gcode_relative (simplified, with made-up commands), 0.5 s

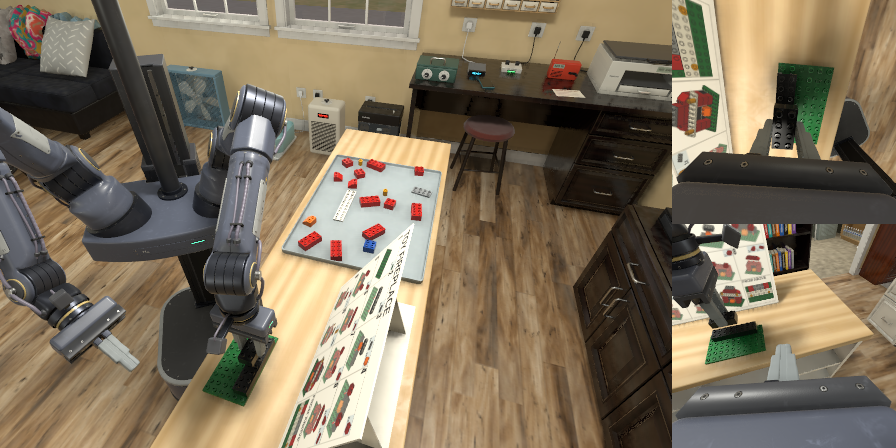R 578 -46 127, 61 59 -53, 69 -72 0, 0. L 577 165 80, -1 0 -100, -59 -81 0, 31. Base. Camera 1012 210 765, -72 22 -66, 29 96 0

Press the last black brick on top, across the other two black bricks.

T1 G91 G1 X0.0 Y0.0 Z0.0 A0.0 B0.0 C0.0 S1.4
T2 G91 G1 X5.8 Y-3.1 Z-18.6 A0.0 B0.0 C0.0 S0.0
